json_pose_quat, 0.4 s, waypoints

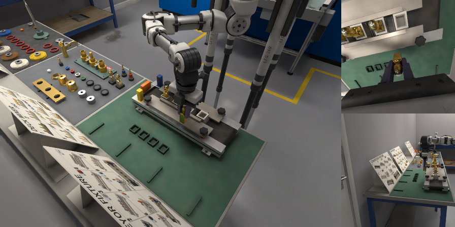R 682 45 168, 1 0 -100, 1 100 0, 21. Base. Camera 1120 323 715, -54 -42 -73, -61 79 0
{"arm": {"position": [0.682, 0.045, 0.168], "rotation": [0.004, 0.007, 1.000, -0.002], "gripper": 0.021}, "base": [0.000, 0.000, 0.000]}

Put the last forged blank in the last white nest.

{"arm": {"position": [0.604, 0.070, 0.167], "rotation": [-0.002, 0.008, 1.000, 0.000], "gripper": 0.000}}
